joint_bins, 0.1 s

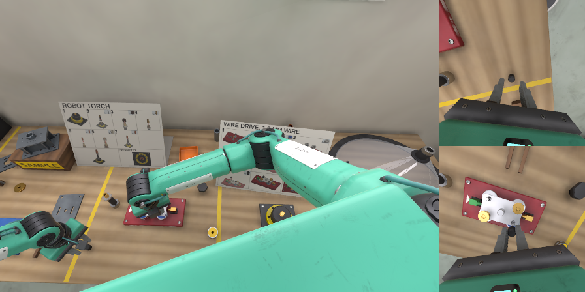R joints 55 4 -96 90 -129 83 -97, 426 113 94, 5 0 -100, 13 -99 0, 17. L joints 67 65 -117 107 59 -49 -77, 406 388 50, 0 1 -100, -71 70 1, 34. Torso joints 833. Base. Head -18 53. Camera 126 -20 815, 57 -19 -80, -31 -95 0

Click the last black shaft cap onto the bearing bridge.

128 128 128 128 128 127 128 0 128 128 128 128 128 128 128 78 128 128 128 128 128 128
